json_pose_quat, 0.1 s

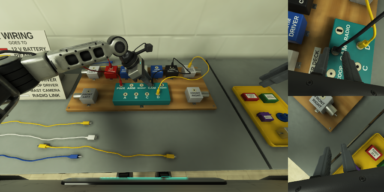R 363 -395 202, 17 26 -95, 84 -54 0, 21. L 474 -24 85, 1 -56 -83, -100 -2 0, 27. Base. Head 0 53. Camera 114 0 450, 60 0 -80, 0 -100 0
{"right": {"position": [0.363, -0.395, 0.202], "rotation": [0.074, -0.868, -0.471, -0.135], "gripper": 0.021}, "left": {"position": [0.474, -0.024, 0.085], "rotation": [0.206, 0.681, -0.670, 0.210], "gripper": 0.027}, "base": [0.000, 0.000, 0.000], "head": [0.000, 0.929]}

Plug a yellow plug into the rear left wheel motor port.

{"right": {"position": [0.363, -0.395, 0.201]}, "left": {"position": [0.475, -0.024, 0.087], "rotation": [0.206, 0.682, -0.670, 0.208]}, "head": [0.000, 0.928]}
